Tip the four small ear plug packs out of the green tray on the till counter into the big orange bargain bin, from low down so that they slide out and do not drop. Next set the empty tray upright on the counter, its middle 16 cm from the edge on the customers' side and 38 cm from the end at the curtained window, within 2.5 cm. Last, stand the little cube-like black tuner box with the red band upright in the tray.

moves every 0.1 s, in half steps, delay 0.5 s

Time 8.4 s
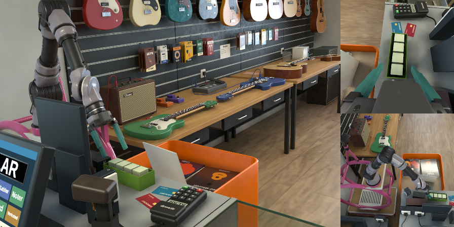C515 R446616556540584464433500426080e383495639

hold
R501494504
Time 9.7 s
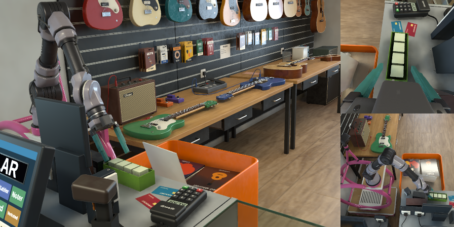C515 R447620555540584464433501426080e382497635

R503512498
R501502502
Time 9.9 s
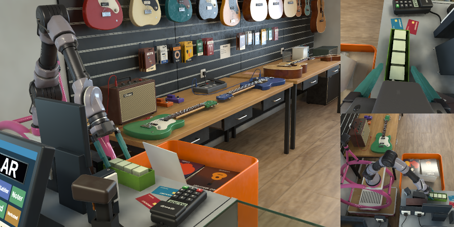C515 R448627554540584464433500426080e383501629

hold
R499496503500500500497
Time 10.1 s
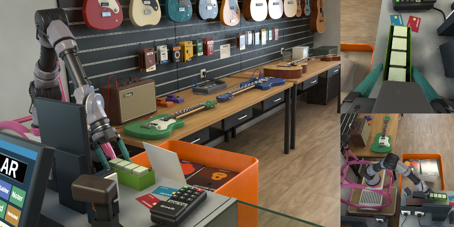C515 R449632553540584464433501426080e383504625

hold
R499498503
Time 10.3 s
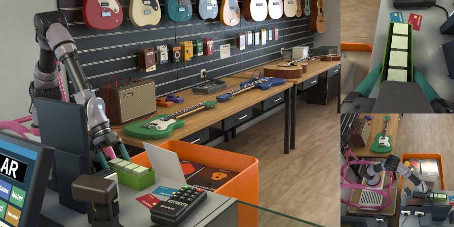C515 R450634552540584464433501426080e383506623

hold
hold
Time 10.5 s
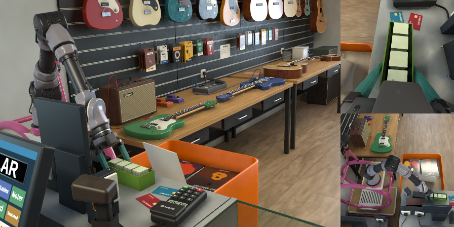C515 R450634552540584464433500426080e382506623

R499496503499500498497
hold
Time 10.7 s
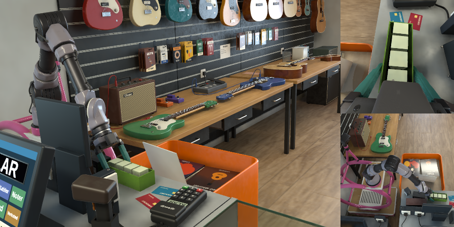C515 R450634552540584464433501426080e383506623

R498496501500500500497
hold
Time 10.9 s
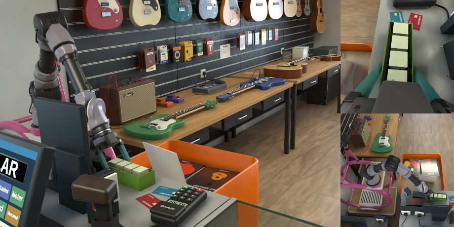C515 R450634552540584464433501426077e383506623

R501496504500500500497
hold
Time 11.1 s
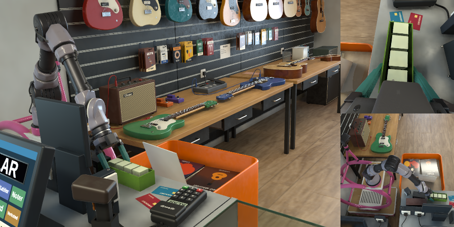C515 R450634552541584464433501426074e382506622

R499498503500500500497
hold
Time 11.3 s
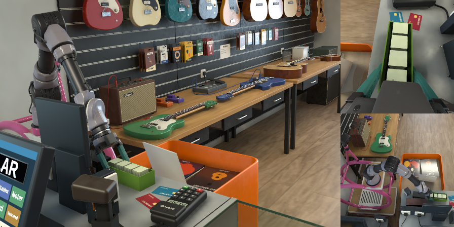C515 R450634552541584464433501426071e382506622

R499498503500500500497
hold
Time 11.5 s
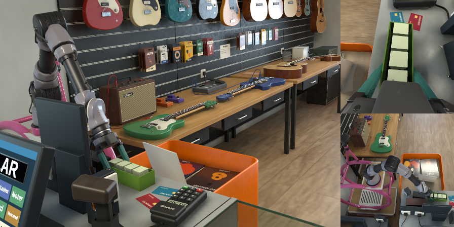C515 R450634552541584464433501426070e382506622

hold
R499484503
R501468504500500500497
R504442507
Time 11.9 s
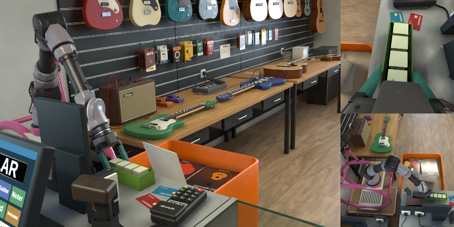C515 R450634552541584464433501426069e382506622

R509422513498498501500
R517408527497494502500
R529410545498488504500
R547432577498476508500e525466582
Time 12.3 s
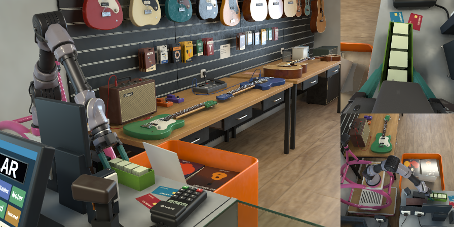C515 R450632552541584464433501426069e383504625

R561458601496466512500e525474575
R568482616494460513500e522482562
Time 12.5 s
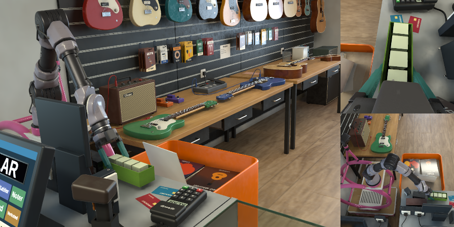C515 R450626553541584464433501426069e385501632

R568492618492458513500
R571498616493458514500
